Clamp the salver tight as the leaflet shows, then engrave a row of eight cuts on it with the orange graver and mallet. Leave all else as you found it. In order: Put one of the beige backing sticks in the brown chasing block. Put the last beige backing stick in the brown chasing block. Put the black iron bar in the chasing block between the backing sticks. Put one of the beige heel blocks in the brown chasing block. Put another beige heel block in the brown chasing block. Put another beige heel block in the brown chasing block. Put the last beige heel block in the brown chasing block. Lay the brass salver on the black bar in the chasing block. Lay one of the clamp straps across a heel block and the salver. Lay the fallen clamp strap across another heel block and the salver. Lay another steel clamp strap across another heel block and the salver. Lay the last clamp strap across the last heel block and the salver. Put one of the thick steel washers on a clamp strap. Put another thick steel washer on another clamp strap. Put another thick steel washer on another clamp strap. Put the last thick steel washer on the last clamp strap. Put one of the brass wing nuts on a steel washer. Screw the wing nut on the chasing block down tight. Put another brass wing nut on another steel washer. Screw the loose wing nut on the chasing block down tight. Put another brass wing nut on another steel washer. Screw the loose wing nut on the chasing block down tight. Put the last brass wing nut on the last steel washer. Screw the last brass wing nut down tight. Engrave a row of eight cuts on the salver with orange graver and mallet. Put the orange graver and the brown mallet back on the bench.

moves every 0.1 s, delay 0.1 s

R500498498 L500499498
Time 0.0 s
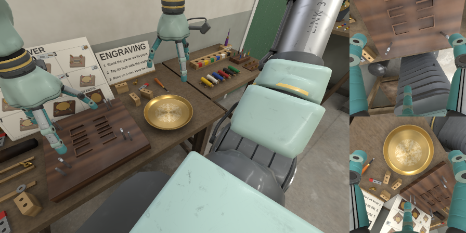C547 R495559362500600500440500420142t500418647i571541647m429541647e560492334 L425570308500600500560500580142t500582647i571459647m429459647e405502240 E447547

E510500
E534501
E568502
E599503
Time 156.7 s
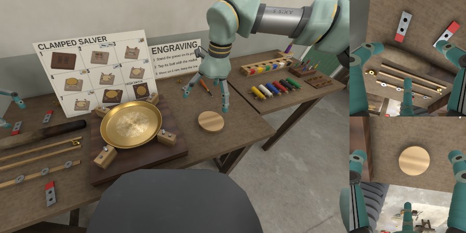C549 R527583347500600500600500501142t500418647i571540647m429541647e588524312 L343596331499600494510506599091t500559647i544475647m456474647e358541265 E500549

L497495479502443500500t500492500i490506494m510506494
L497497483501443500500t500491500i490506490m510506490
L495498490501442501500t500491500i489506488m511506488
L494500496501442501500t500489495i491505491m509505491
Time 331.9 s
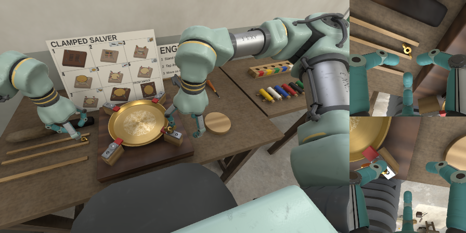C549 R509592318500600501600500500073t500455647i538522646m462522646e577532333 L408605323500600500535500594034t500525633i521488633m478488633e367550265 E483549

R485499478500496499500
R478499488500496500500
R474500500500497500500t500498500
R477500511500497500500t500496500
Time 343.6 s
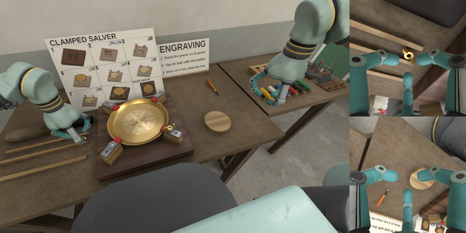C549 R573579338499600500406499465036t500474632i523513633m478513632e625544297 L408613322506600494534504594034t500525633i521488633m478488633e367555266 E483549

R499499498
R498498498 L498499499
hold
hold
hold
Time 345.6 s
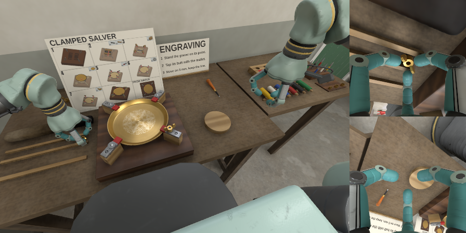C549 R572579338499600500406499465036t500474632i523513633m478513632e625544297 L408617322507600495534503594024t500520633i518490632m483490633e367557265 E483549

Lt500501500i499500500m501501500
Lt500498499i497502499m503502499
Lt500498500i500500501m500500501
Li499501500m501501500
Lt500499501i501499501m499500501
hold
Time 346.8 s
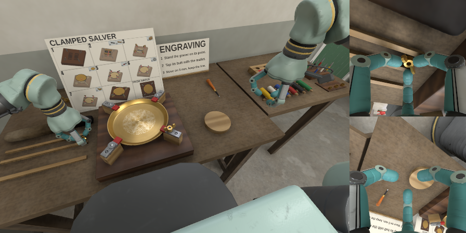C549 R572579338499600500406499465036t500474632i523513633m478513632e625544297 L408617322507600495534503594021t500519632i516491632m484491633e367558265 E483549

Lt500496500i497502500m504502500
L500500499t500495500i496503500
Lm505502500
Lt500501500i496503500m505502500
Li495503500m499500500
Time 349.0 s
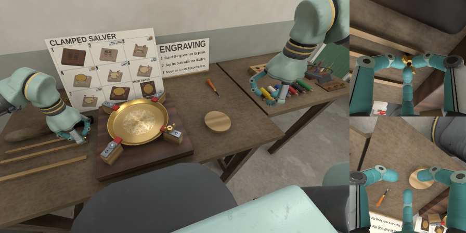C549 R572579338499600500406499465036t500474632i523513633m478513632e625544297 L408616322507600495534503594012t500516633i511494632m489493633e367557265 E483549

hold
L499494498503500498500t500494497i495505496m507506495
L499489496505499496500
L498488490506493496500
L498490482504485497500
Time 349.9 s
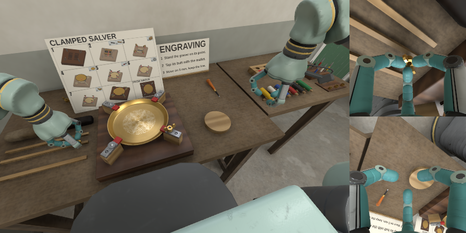C549 R573579338499600500406499465036t500474632i523513633m478513632e625544297 L407613312510599504502496600012t500517633i511495632m490494633e360559252 E483549

L497499462500464500500
L497499462500464500500
L497499462500464500500
L497499462500463499500
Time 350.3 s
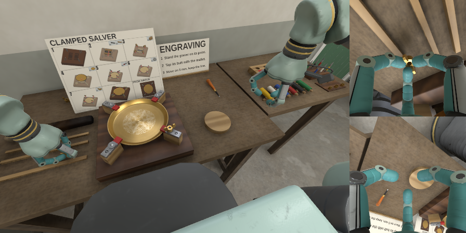C549 R573579338499600500406499465036t500474632i523513633m478513632e625544297 L406613300507599508461495592012t500517633i511495632m489494633e356561242 E483549

L497499462500463499500
L497500463499464499500
L498501467499468500500
L498503473499474500500i495504497m505506495
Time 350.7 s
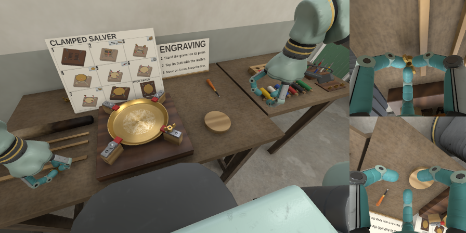C549 R572579338499600500406499465036t500474632i523513633m478513632e625544297 L405613289504599511428496569012t500517633i511495632m489494633e354562232 E483549

L499507482500483500500
L499510490
L499511495500497500500
L500510498
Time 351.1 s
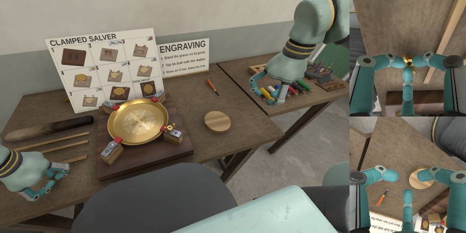C549 R572579338500600500406499465036t500474632i523513633m478513632e625544297 L404616284503599511418496558012t500517633i511495633m489494633e354564228 E483549

hold
hold
L500500499
Lt500492494i496503497m505507495
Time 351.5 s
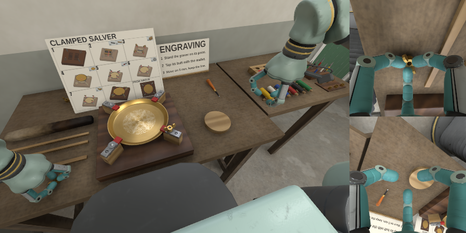C549 R572579338500600500406499465036t500474632i523513633m478513632e624544297 L404617284503599511418496558012t500517633i511494633m489494633e354564227 E483549

hold
hold
L500500499t500496498i498502499m502504498
Lt500500501i500501500m501500500
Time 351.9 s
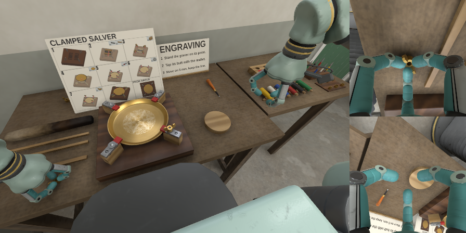C549 R572579338500600500406499465036t500474632i523513633m478513632e624544297 L404618284503599511418496558012t500517633i511494632m489494633e354564227 E483549

Lt500502500i501499500m499499500
Lt500503500i503499500m497498500
Lt500505500i504498500m496498500
Lt500508500i509495500m491495500
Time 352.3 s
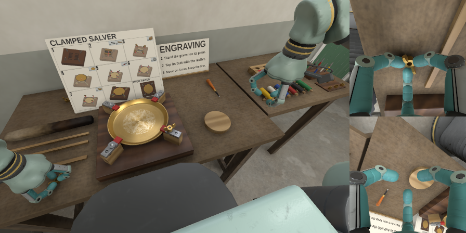C549 R572579338500600500406500465036t500474632i523513633m478513632e625544297 L404618284503599511418496558017t500520633i513493632m487493633e354564227 E483549

L500499499t500506500i509494500m491495500
Lt500503500
hold
Li501499500
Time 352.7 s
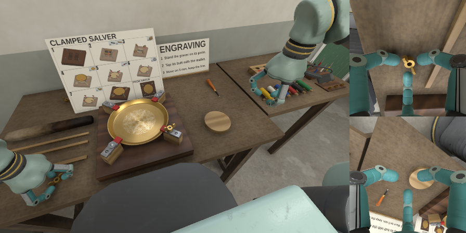C549 R572579338500600500406500465036t500474632i523513633m478513632e625544297 L404618284503599511418496558034t500525633i522488633m478488633e354564227 E483549

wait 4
L500500499499500501500
L499502500496501501500
L499503501493502502500
L498504501491502502500
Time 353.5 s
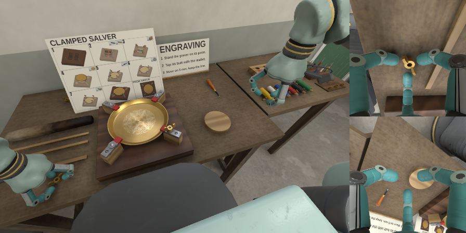C549 R572579338500600500406500465036t500474632i523513633m478513632e625544297 L404619284502600507419497558034t500525633i522487633m478488633e354565230 E483549

L499503500492502502500
hold
hold
hold
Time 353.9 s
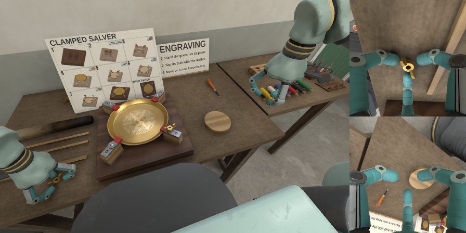C549 R572579338500600500406500465036t500474632i523513633m478513632e625544297 L404620284500600500420500560034t500525633i522487633m478488633e355565233 E483549

hold
Lt500494500i496502500m505503500
L500500499
Li496502500
L500500499t500497500i496503500m505503500
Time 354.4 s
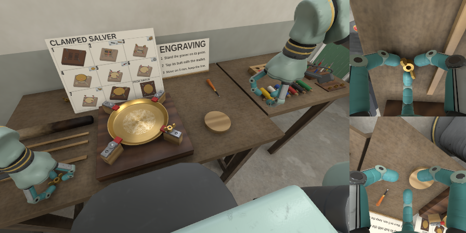C549 R572579338500600500406499465036t500474632i523513633m478513632e625544297 L404620284500600500420500560025t500520633i518489633m482490633e355565233 E483549

Lt500497500i496503500m505503500
Lt500497500i496503500m505503500
Lt500496500i496502500m505503500
Lt500501500i495502500m500500499
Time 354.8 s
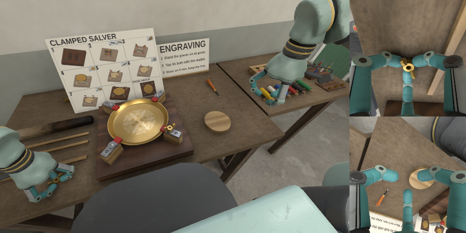C549 R572579338499600500406499465036t500474632i523513633m478513632e625544297 L404620284500600500420500560016t500517633i514492633m487492633e355565233 E483549

Lt500501499i495502500
Lt500497498i498502498m504503497
Lt500494497i496503496m508505496
Lt500494497m509505496
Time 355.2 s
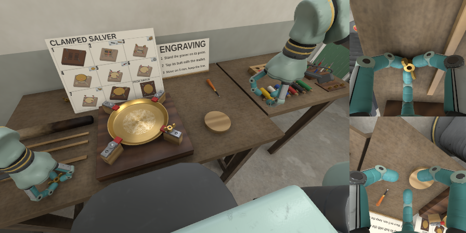C549 R572579338500600500406500465036t500474632i523513633m478513632e625544297 L404620284500600500420500560014t500517633i512493632m488493632e355565233 E483549

hold
Lt500495497m506505496
Li495502497
hold
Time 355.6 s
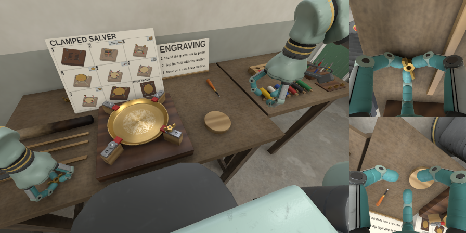C549 R572579338500600500406499465036t500474632i523513633m478513632e625544297 L404620284500600500420500560013t500516632i512494632m489493633e355565233 E483549

L500496499
L500493499
L500487500
L499481503
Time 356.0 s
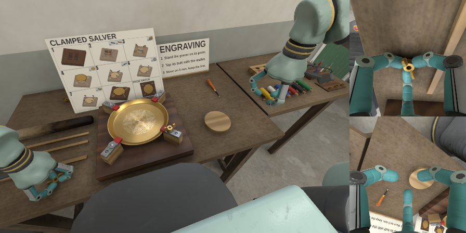C549 R572579338500600500406500465036t500474632i523513633m478513632e625544297 L404618284500600500420500560013t500516632i512494632m489493633e355564234 E483549

L499473506
L499464510
L499460511
L500463510
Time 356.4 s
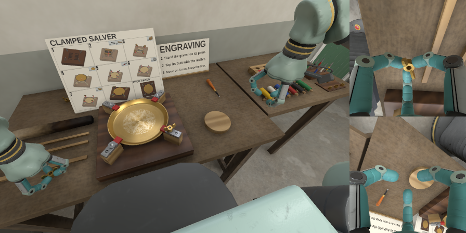C549 R572579338500600500406500465036t500474632i523513633m478513632e625544297 L403608287500600500420500560013t500516632i512494632m489493633e355560237 E483549

L500472507
Lm505506496
L500492501
hold
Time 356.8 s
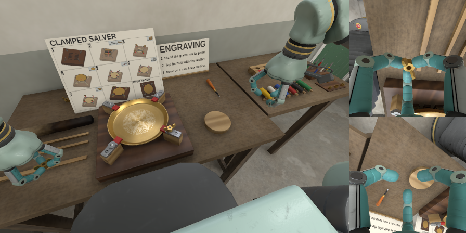C549 R572579338500600500406499465036t500474632i523513633m478513632e625544297 L403601289500600500420500560013t500516632i512494632m488493633e355556239 E483549

hold
hold
L504492507500497500500
L509484517500495500500
L518475533501492500500
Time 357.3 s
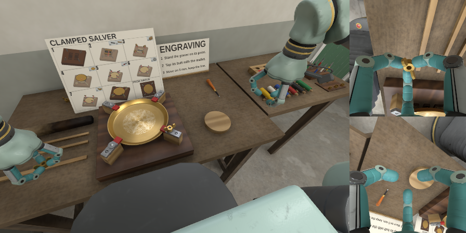C549 R572579338500600500406500465036t500474632i523513633m478513632e625544297 L404600290500600500419500559013t500516632i512493632m488493633e356555243 E483549

L525471546501489500500
R500499499 L532476556501487500500
L535484561501486500500
L536491564501486500500
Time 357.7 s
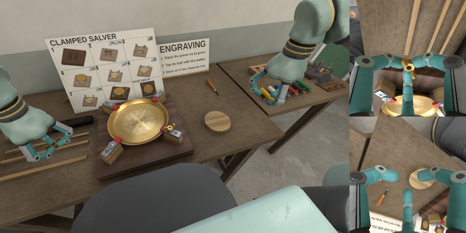C549 R572579338500600500406500465036t500474632i523513633m478513632e624544297 L412592306500600501412500548013t500516632i512493632m488493633e364552261 E483549

L536495565501486500500
L536497565501486500500t500494497i495503496m507507494
L536497564501486500500i494504496
L536498563502486500500t500493496i494504495m508508493
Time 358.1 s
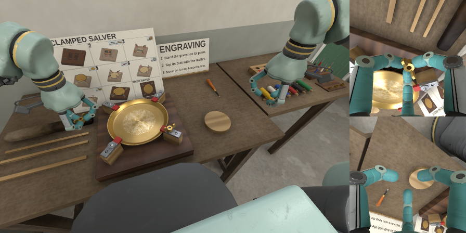C549 R572579338500600500406500465036t500474632i523513633m478513632e625544297 L424591327500600501406500534013t500516633i511494632m488494633e379550280 E483549

L534498560502487500500
L526502548502490500500
L518505533501493500500i494504496
L509505517
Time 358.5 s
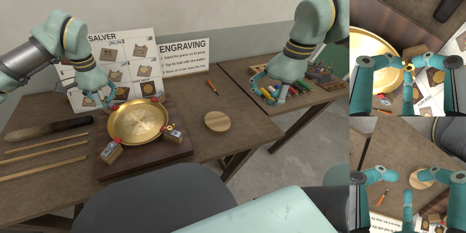C549 R572579337499600500406499465036t500474632i523513633m478513632e624544296 L434591346500600501402500520012t500517633i511494631m488494632e393548292 E483549

L503503507t500494496i496503497m507507494
Lt500495497i497502498m506506495
L499499499501500500500
Lt500494497
